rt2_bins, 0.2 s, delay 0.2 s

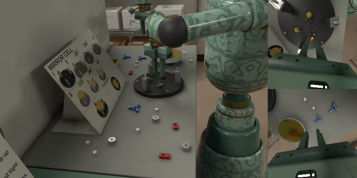R 385 -334 157, 0 0 -100, 72 -70 0, 27. L 370 40 95, 0 0 -100, -75 67 0, 26. Base. Camera 494 1086 587, -1 -88 -48, -100 5 -8

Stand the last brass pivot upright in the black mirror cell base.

0 128 128 128 128 128 128 193 128 128 124 128 128 110 195 128 128 128
